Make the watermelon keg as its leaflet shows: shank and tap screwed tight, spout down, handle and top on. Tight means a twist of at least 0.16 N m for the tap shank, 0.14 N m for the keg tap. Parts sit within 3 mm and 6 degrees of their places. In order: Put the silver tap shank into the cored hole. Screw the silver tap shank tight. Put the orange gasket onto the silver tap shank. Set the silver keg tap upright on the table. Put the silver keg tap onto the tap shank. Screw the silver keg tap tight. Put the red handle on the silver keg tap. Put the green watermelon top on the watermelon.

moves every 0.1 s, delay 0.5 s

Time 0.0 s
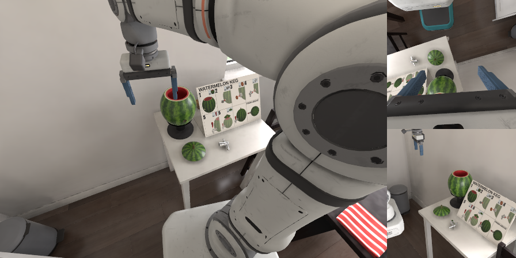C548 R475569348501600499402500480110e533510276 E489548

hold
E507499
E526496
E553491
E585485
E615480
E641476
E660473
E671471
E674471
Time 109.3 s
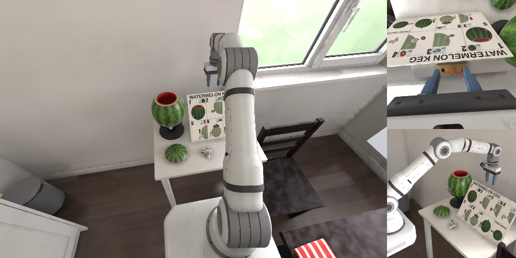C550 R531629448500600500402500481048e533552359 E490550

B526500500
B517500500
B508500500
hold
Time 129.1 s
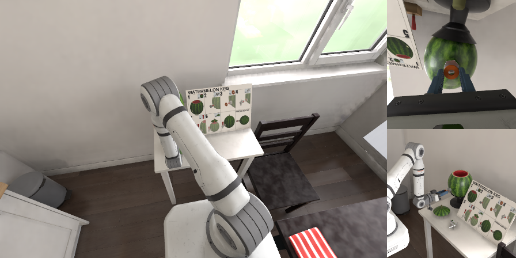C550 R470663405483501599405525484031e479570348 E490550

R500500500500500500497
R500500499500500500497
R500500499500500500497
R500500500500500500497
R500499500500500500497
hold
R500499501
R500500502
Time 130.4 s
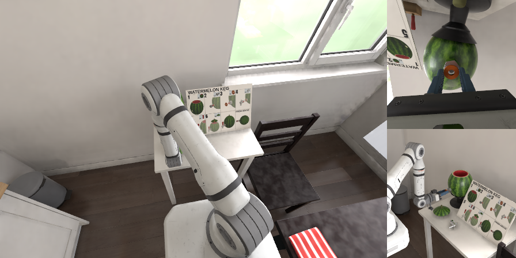C550 R470663406483501599405525484031e480570348 E490550

R500500502500500500497
R500500502500500500497
R500500502500500500497
R500499502500500500497
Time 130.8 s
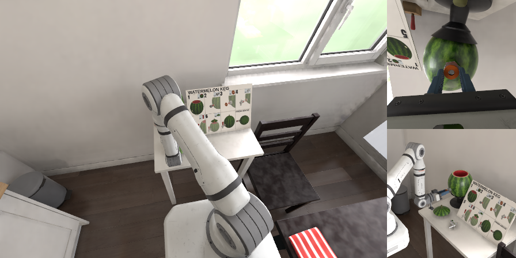C550 R470663407483501599405525483031e480570349 E490550

R500499502500500500497
R500499502
R500500502
R500500503
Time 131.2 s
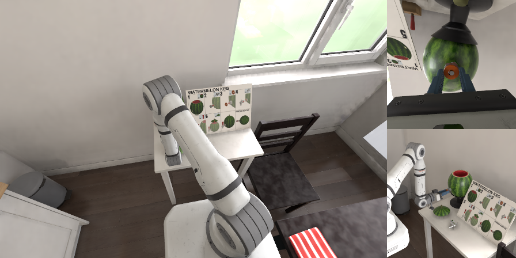C550 R470663408483501599405525483031e480570349 E490550

hold
R500500502
R500500502
R500500503
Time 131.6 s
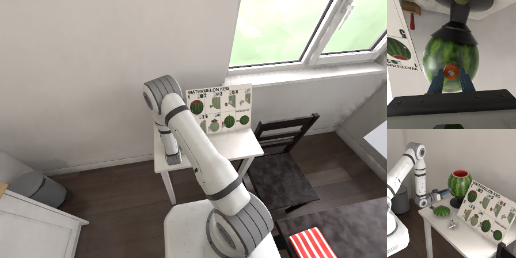C550 R470663408483501599405525483031e481570349 E490550

R500500503
R500500503
R500500503
R500500503
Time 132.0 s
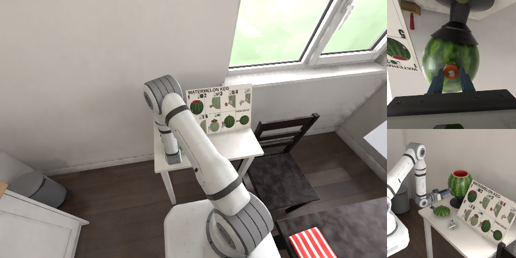C550 R470663409483501599405525483031e481570350 E490550

R500500500
hold
hold
R500500500500500500497
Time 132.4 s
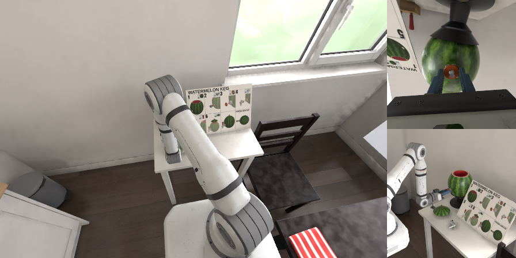C550 R469663410483501599405525483031e481570350 E490550

R500500500500500500497
R500500500500500500497
R500500500500500500507
hold
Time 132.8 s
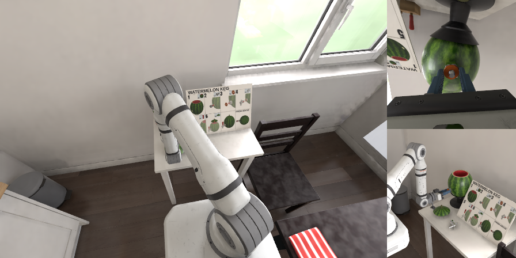C550 R469663410483501599405525483031e481570350 E490550

hold
hold
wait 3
R501499498
R501499495
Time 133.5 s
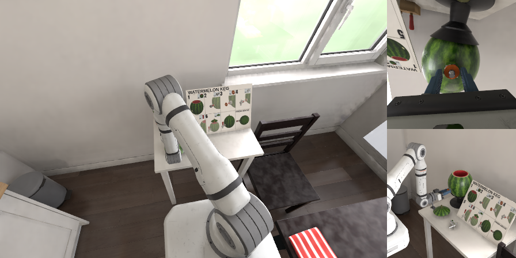C550 R469663410483501599405525483038e481570350 E490550

R501499494
R501500494
hold
hold
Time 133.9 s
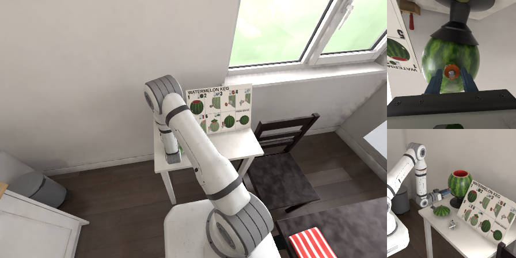C550 R469663410483501599405525483038e481570350 E490550

hold
R500500500500500500497
hold
R500500500500500500497
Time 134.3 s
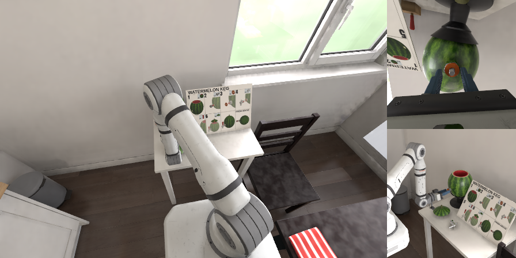C550 R470663408483501599405525483038e481570349 E490550

hold
R500499500500500500497
hold
R500499499500500500497
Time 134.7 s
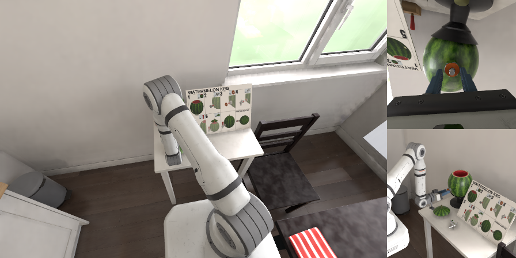C550 R470663408483501599405525483035e480570349 E490550

R500500499
R500500500500500500497
hold
R500500500500500500497
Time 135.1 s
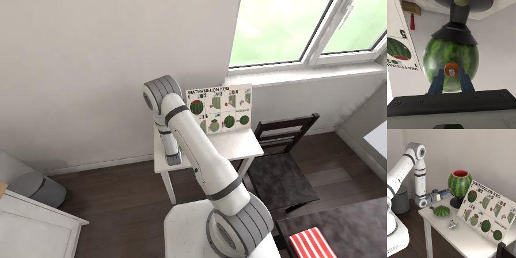C550 R470663408483501599405525483030e481570349 E490550

hold
R500500500500500500496
hold
hold
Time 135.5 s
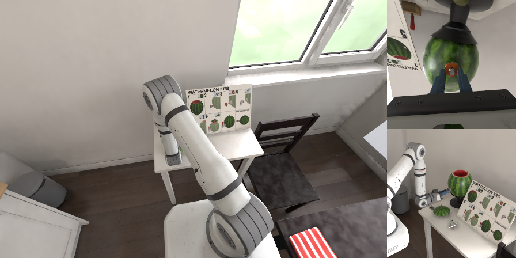C550 R470663408483501599405525483024e480570349 E490550

hold
hold
R500499501
R499499502
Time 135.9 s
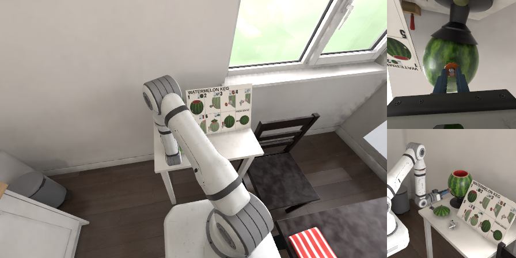C550 R470663408483501599405525483017e480570349 E490550

R499500502
R499500502
R500500502
R500500503
hold
R499500502
R499500503
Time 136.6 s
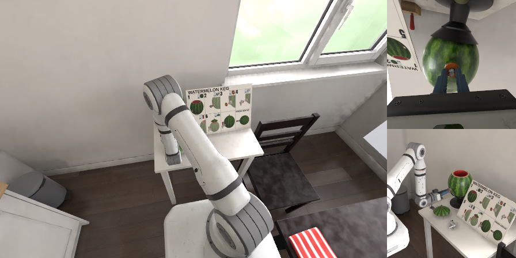C550 R470663408483501599405525483017e481570349 E490550

R499500504
R500500500
hold
hold
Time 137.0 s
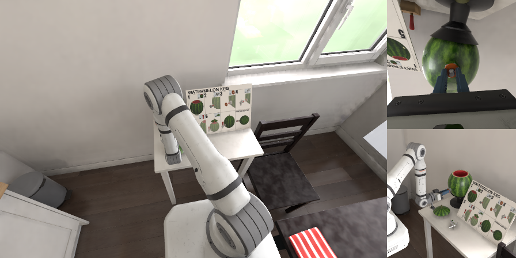C550 R469663409483501599405525483017e481570350 E490550

hold
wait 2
R501500497500500500504
R502500492500500500503
R503500485
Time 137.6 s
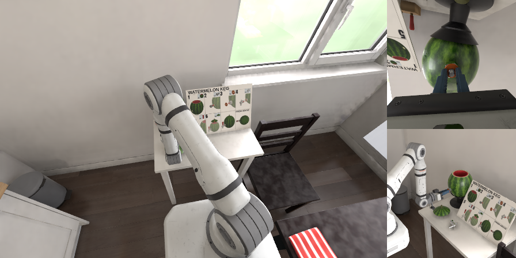C550 R470663409483501599405525483017e481570349 E490550

R503499480
R503499479
R503499480
R503500484
R502500489500500500505
